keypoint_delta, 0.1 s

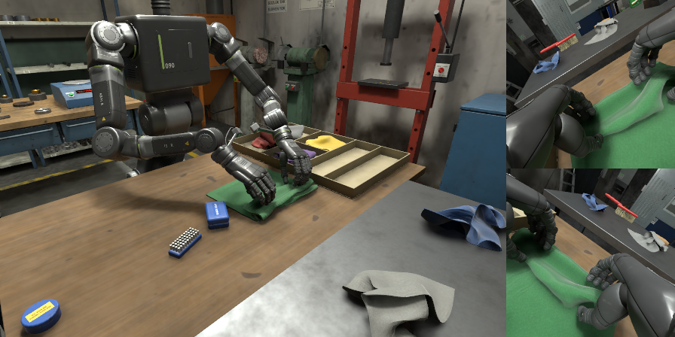R 19 436 757, 28 96 5, 81 -21 -55, 43, tips 15 18 124, 21 76 125, 4 76 125, -13 77 122, -28 79 109. L 115 436 845, -3 95 -31, -56 24 79, 33, tips 15 -24 124, 21 -71 125, 4 -72 125, -13 -72 122, -27 -75 109. Base. Camera 1272, -1 42 91, 100 2 0

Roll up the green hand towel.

R500510500496501503503500498t500500500i500500500m500500500r500500500l500500500 L499510500498501505503499498t500501500i500500500m500500500r500500500l500499500 B500500500
